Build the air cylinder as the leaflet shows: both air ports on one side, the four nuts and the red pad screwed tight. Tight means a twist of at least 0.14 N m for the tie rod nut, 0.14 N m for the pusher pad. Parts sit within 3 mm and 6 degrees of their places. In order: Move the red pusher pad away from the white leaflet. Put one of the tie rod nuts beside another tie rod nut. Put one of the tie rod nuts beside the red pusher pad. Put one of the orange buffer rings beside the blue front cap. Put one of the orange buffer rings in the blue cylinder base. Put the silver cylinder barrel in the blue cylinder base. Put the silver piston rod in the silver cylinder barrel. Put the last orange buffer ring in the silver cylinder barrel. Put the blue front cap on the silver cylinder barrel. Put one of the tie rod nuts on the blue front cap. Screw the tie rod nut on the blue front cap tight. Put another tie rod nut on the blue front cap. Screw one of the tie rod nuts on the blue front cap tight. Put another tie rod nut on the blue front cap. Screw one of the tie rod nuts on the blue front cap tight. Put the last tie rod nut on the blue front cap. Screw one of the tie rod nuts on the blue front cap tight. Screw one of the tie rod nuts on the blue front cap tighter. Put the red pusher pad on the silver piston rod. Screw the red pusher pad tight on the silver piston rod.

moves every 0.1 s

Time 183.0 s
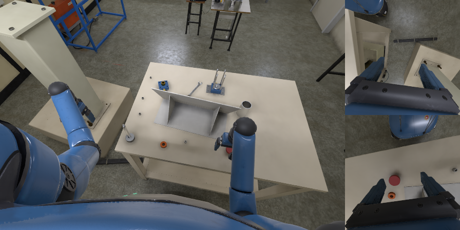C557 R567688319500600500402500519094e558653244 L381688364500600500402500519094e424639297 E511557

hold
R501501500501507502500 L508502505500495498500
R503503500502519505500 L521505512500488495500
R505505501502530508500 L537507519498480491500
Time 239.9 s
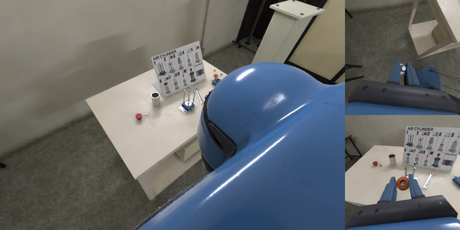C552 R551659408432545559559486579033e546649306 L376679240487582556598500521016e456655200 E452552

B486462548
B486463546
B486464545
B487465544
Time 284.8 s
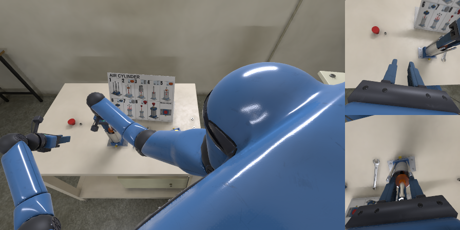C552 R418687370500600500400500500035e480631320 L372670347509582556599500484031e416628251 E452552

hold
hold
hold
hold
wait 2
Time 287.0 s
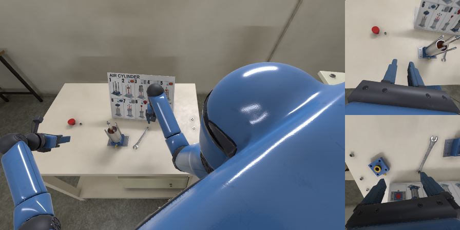C552 R485686382499600501400499492092e514648312 L372670347509582556599500484031e416628251 E452552

R555523496500487499500
R550526494500484499500
R541528494500483499500
R530529496499484499500
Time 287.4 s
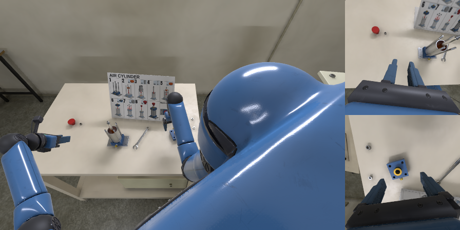C552 R505698380499600500405499469092e523652304 L372670347509582556599500484031e416628252 E452552

R516526498499490499500
R505521499500496500500
R501512500
hold
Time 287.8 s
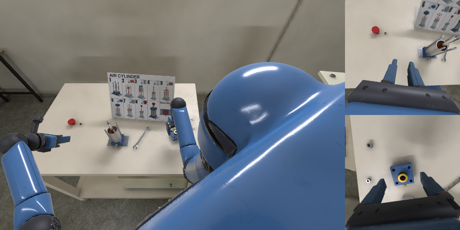C552 R508706380499600500407499463092e524653302 L372670347509582556599500484031e416628251 E452552

hold
hold
R499514500
R498528501
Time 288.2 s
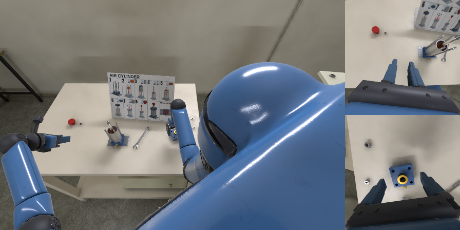C552 R508710380499600500407499463092e524653302 L372670347509582556599500484031e416628252 E452552

R499527501
R500519501
R500510500
hold
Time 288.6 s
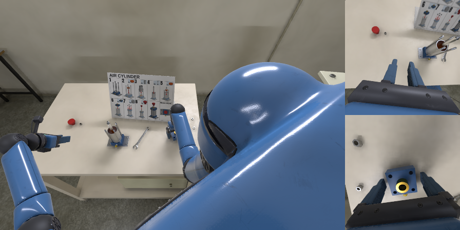C552 R508717380499600500407499463092e524653302 L372670347509582556599500484031e416628251 E452552

hold
hold
R501500500
R501500500500500500460
R500500500500500500460
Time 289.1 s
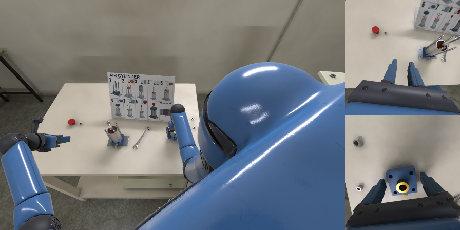C552 R508717380499600500407499463092e524653302 L372670347509582556599500484031e416628251 E452552

R500500500500500500460
hold
R500499500500500500460
R500499500500500500460
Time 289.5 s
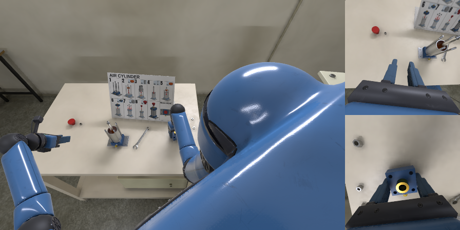C552 R508717380499600500407499463066e524653302 L372670347509582556599500484031e416628251 E452552

R500500500500500500490
R500500500500500500490
R500500500500500500490
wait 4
R499482500500499500500
R496465500500495500500
R482458502501480500500
